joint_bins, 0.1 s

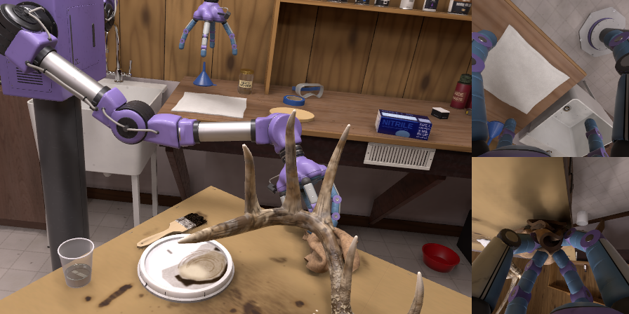R joints 52 1 47 -11 -82 22, 876 -419 39, 46 -55 -69, 88 21 42, 21, tips 0 -21 179, 23 3 180, 0 20 179, -19 0 180. L joints 0 139 117 -68 83 -96, 444 406 298, 0 0 -100, 0 -100 0, 195, tips 0 110 179, 110 0 179, 0 -110 179, -110 0 179. Camera 698 -1289 583, -5 91 -41, 99 10 9

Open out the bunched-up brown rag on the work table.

127 128 129 128 128 128 4 128 130 128 131 127 128 128 126 127 129 128 128 128 128 128 128 128 128 255 128 128 128 128 128 128 128 128 128 128 128 128
